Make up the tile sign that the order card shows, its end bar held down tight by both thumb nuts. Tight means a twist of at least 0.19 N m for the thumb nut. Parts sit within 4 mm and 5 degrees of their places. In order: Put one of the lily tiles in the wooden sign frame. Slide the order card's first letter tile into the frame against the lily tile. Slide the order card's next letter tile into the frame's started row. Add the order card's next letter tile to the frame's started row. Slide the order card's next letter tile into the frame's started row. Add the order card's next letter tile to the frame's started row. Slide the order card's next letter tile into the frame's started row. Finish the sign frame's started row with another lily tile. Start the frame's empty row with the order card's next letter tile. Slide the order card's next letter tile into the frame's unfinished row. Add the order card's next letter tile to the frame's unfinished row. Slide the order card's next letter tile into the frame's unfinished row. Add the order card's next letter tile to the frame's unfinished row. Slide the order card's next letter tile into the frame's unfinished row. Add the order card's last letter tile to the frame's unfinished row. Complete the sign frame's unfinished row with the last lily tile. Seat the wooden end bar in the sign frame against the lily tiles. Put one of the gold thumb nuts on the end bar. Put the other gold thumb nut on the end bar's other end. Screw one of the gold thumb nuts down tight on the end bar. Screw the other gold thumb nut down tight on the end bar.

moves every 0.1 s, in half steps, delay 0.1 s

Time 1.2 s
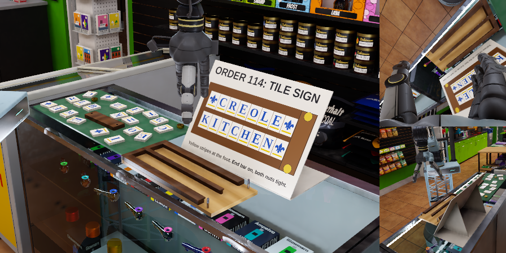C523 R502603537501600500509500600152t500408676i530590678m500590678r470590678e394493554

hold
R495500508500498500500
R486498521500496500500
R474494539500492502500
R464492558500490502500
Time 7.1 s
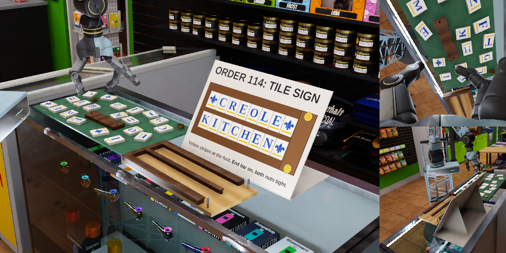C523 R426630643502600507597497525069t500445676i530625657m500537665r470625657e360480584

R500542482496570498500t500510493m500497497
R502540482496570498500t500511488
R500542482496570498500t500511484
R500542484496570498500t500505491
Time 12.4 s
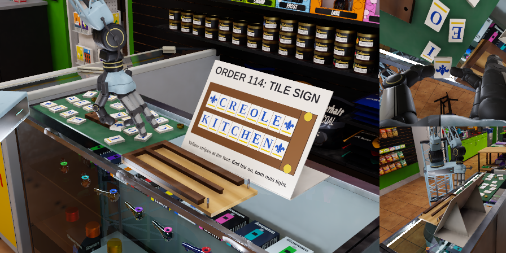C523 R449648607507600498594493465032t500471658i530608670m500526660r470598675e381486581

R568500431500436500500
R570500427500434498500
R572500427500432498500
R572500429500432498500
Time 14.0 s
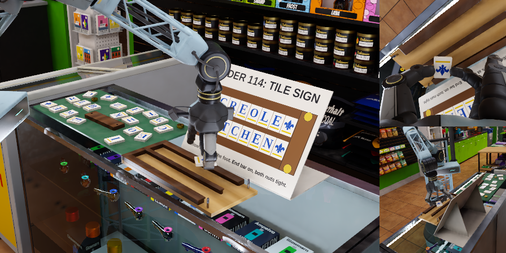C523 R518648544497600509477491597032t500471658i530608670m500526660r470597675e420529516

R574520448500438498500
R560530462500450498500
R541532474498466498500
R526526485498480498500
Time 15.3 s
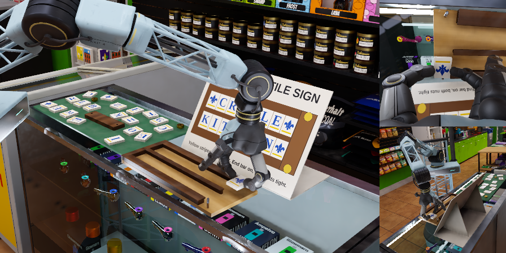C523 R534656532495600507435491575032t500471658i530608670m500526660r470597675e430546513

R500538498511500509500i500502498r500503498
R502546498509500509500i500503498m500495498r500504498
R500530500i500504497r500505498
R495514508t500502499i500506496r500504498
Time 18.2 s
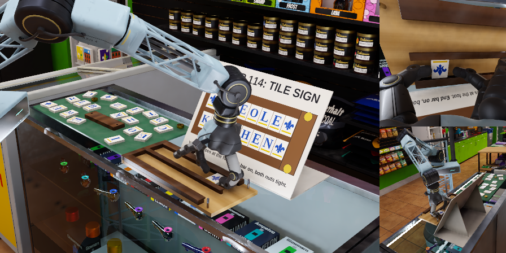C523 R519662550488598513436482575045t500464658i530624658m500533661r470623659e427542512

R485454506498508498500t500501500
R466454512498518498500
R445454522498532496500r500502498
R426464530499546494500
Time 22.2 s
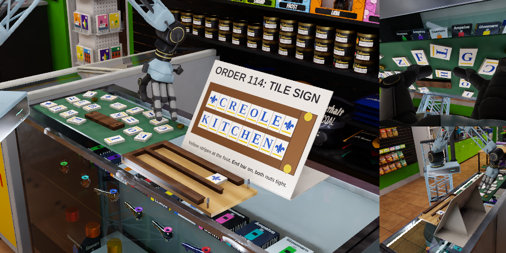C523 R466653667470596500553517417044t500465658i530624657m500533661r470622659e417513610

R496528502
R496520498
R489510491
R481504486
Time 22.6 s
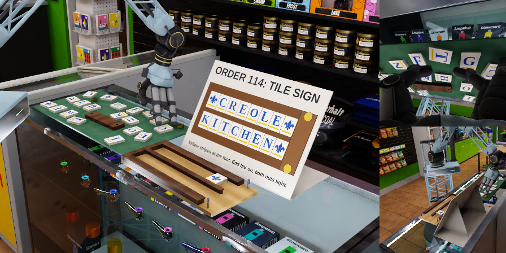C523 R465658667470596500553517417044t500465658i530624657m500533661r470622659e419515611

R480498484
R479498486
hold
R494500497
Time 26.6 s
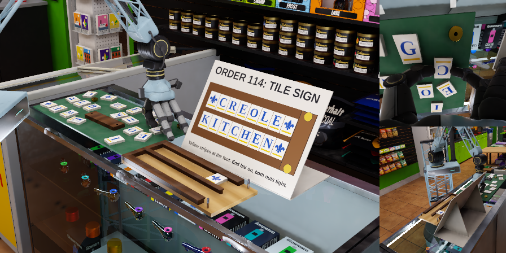C523 R477664637505600493558491419032t500471658i530624657m500526661r470621661e409505607

Rt500502499i500493506m500496498r500497502
Ri500492506m500496499r500498502
Ri500492506
Rr500501499
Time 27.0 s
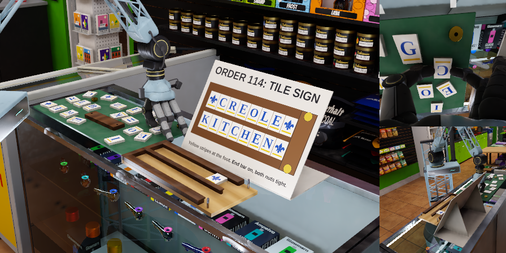C523 R477664637505600492558491419032t500471658i530614665m500526660r470615665e409505607

Ri500494504
hold
R500492500t500503499i500495503m500495498r500500499
R500478500i500494503m500494498r500499501
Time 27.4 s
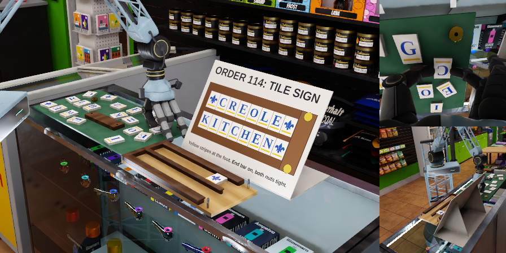C523 R477664637505600492558491419032t500471658i530609669m500526660r470613667e409505607

R494462495502498500500t500504499i500493504r500499501
R487454491502494500500i500493504
R472452481500482500500i500494503r500499500
R455456469500468500500
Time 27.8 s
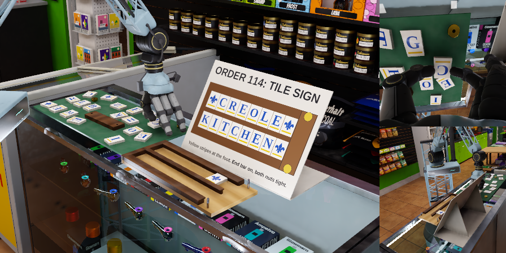C523 R475657636505600493560491421032t500471658i530601673m500526661r470611668e405502604

R443462448500454500500
R440470425500440502500i500499501m500493497r500495503
R451480412500434502500r500493504
R473488411500436502500
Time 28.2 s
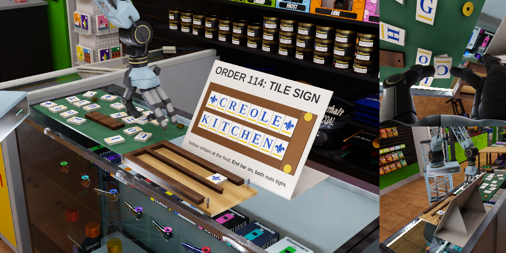C523 R464650624508600495584491447032t500471658i530598675m500526661r470607670e394493594

R489494412500442502500i500499500r500495502
R503496416500444502500r500496502
R515498419500446502500r500496502
R526498422500446502500
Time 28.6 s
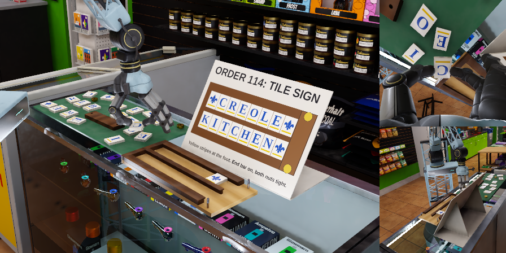C523 R462648607509600499599491486031t500471658i530597675m500526661r470600674e390489580

R534500423500446502500
R540500424500444500500
R546500425502442500500e522518424
R552502425502440500500e527524416
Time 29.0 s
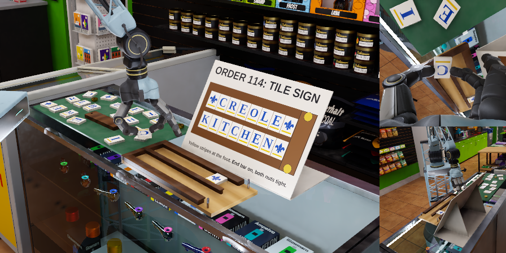C523 R469648592508600502597491524031t500471658i530597675m500526661r470598675e392490568

R561500422500436500500
R567500419500432500500
R573500419500428500500
R579502418500424500500
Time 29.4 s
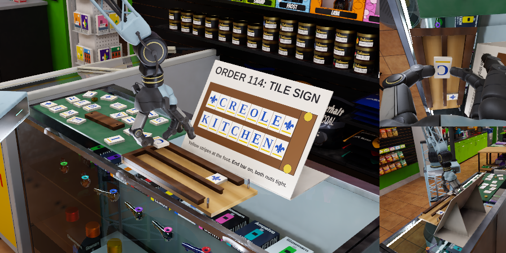C523 R482648576506600506576492565031t500471658i530597675m500526661r470598675e398496551

R587502417500422500500
R591500419500420500500
R593500420500420500500r500499500
R595500422502418498500
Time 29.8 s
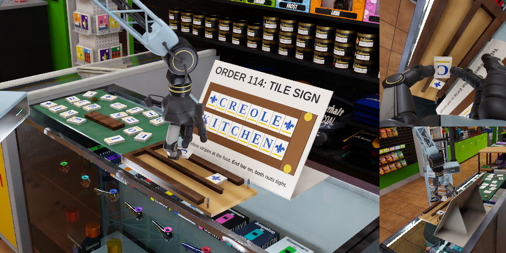C523 R499648559502600508530492595031t500471658i530597675m500526661r470598675e407508532

R599502424502418498500
R601502424500420498500e555596436
R596506432498424498500
R585512441498432498500
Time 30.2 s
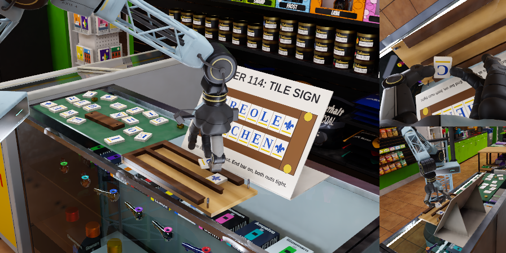C523 R518648544497600509474490596031t500471658i530597675m500526661r470597675e417526517

R571522453498442500500
R556530466498454500500
R539530476498468498500
R524524486498482498500
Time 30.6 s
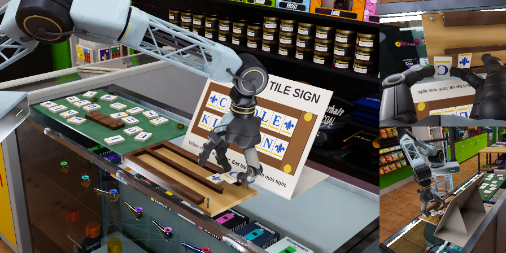C523 R532654533494600507438490578031t500471658i530597675m500526661r470597675e429545512

R511514495498492498500
hold
R500502502
R500500500500500498500
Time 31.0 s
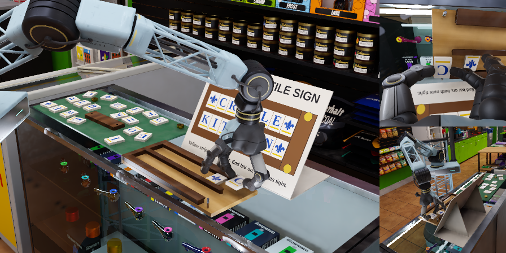C523 R534656533494600506435491576031t500471658i530597675m500526661r470597675e430547512

hold
hold
hold
R502518498505498507500
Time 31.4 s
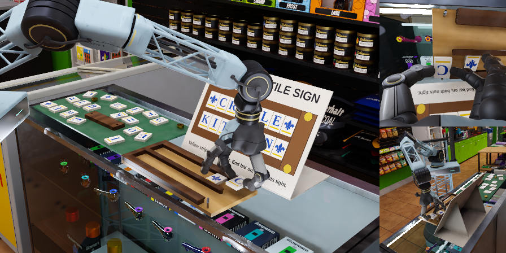C523 R534656533495600507435492576031t500471658i530597675m500526661r470597675e430547512

R504538496511498509500t500503499i500502499m500494497r500502499
R504546496509498509500i500503499r500503499
R500532500t500502499i500504498m500495497r500504498
R495514506500500500500i500504498m500495498r500504498
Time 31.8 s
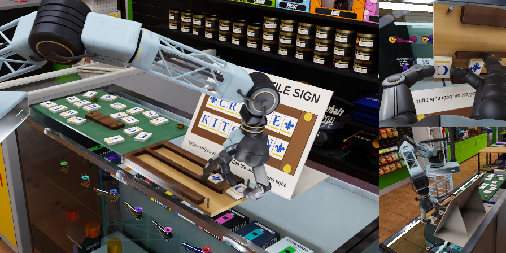C523 R535662532489599512435484574031t500471658i530600674m500526660r470600674e433554510

R491512509i500503498r500503498
R486510517i500503499m500496498r500503499
R479508524i500502499r500502499
R486506519i500501499
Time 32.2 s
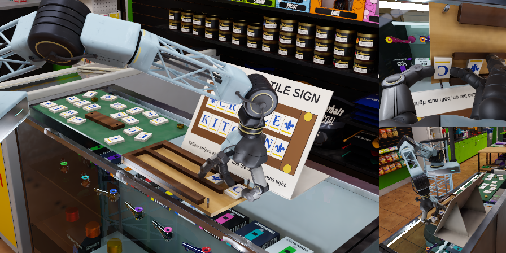C523 R533663534489599513435483574032t500470657i530606671m500526660r470606671e433554510

hold
Ri500501500r500501500
hold
R498504502
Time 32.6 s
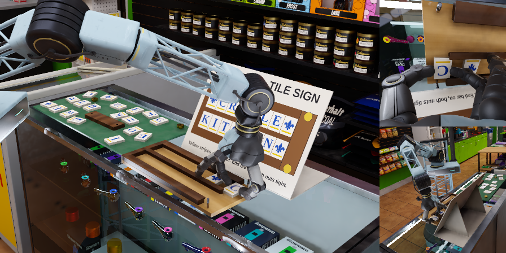C523 R532663535489599512435484574032t500470657i530608670m500526660r470608670e432553510

R496504504t500501500i500499500m500498499r500500499
R493500505500500500500t500501500m500500501r500501499
R491498511t500499500m500501500r500499500
R489496513502500502500m500501500
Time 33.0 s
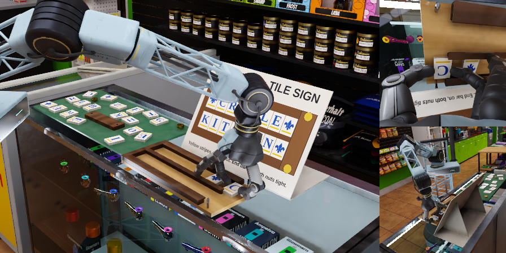C523 R531663536489599513435483574032t500470657i530607670m500526661r470609669e432553510

R482496520t500498500m500502500
R473498529t500498500m500502500e488484495
R463498542t500494500i500501499m500505500r500501499
R456500550t500494501i500509494m500505500r500509494
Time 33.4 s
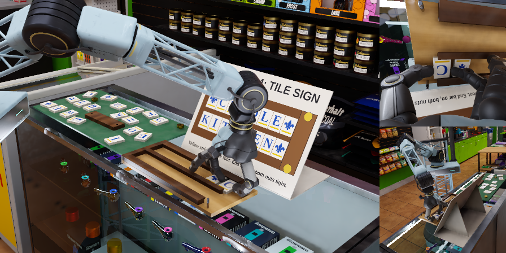C523 R527663541488598513435482574036t500468657i530607670m500528661r470607670e431550510

R459500548t500494501i500513491m500504499r500511492
R468500537i500513491r500511492
R482498520i500508494r500509494
Ri500506496r500506496
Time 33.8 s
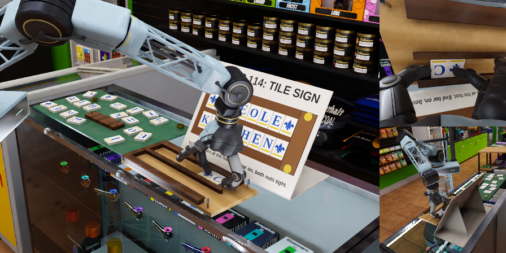C523 R520663549489599513435483574047t500462658i530620661m500532660r470618662e428544511

Rr500504497
Rt500501500r500502498
Ri500501499
R500498500t500502499r500502498
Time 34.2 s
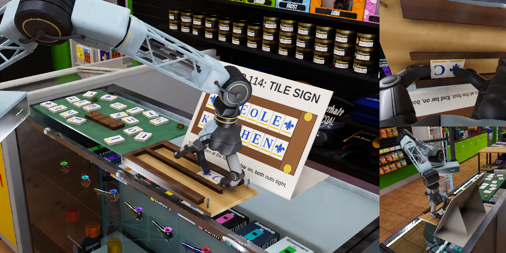C523 R519663550488598513435483574047t500462658i530624657m500533660r470622659e427544511

R500486500r500504496
R498472502t500502499
R493458509500498500500t500502500
R484452518500496500500
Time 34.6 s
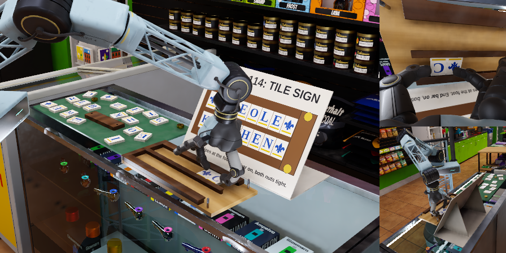C523 R519659550488598513435482574046t500463657i530624657m500533660r470622659e427542511

R470454537498492500500
R456460554498488500500
R442468574498482498500e474454515
R430478585498478498500
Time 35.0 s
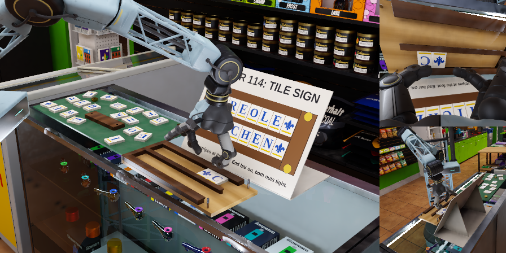C523 R512650558488599511430484570045t500465658i530624657m500533660r470622659e422534514

R419490598500474500500
R414496605500472500500
R412500609498472500500
R412498607498472498500
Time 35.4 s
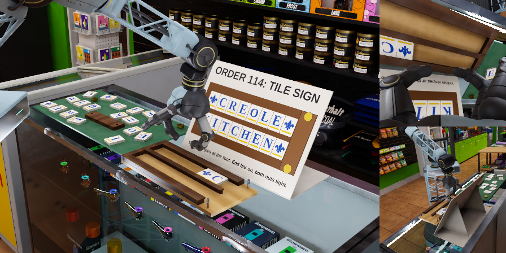C523 R496649578488599508418486556045t500465658i530624657m500533660r470622659e418525519

R412498609500472498500
R412500607500472500500
R412500607500472500500e501480542
R412500607500472498500
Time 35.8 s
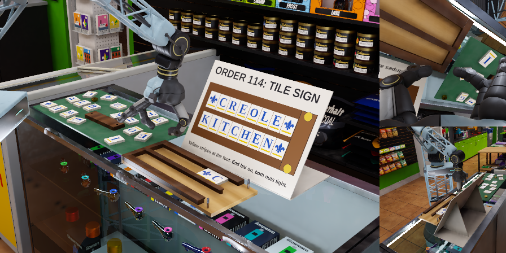C523 R479648600489599504409488539045t500465658i530624657m500533660r470622659e416517528

R412498607500472498500
R412498605500472498500
R412500607500472498500
R412500605500472498500
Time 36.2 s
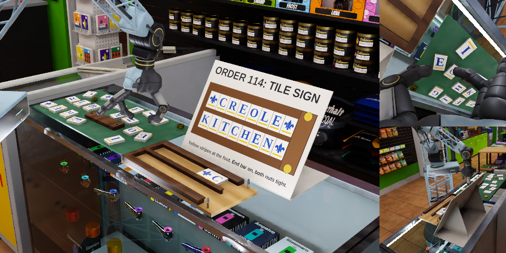C523 R461648622490600501403490521045t500465658i530624657m500533660r470622659e417513539

R412498607502472498500
R412500607502472500500
R412500607500472500500e523504571
R414500607500472498500
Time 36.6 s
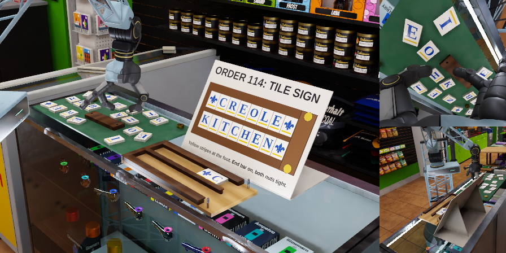C523 R441648646492600499400492499045t500465658i530624657m500533660r470622659e420511558

R414498607502470498500
R412500605502470498500
R412500607502472498500
R412500607502472496500
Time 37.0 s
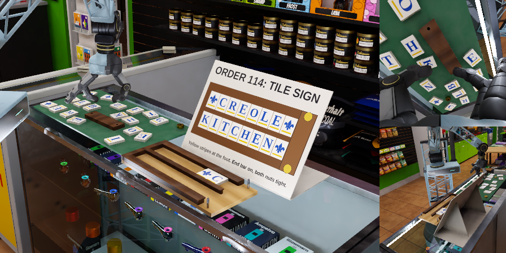C523 R423648668494600498403494479045t500465658i530624657m500533660r470622659e423512576

R412498607502472496500
R414498605502472498500
R414504605502472498500
R416510604502474498500
